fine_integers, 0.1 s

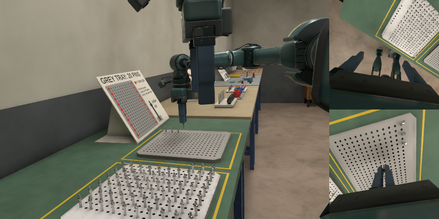R 416 -426 90, 0 0 -100, -32 -95 0, 7. L 397 126 269, 0 0 -100, 0 -100 0, 110. Base. Camera 436 520 319, 5 -98 -19, -100 -4 -7
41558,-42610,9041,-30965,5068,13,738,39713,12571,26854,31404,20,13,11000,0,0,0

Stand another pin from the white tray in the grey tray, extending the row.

41229,-47326,8501,-31012,5086,-5,28,39725,12579,26844,31410,21,10,11000,-2,1,0
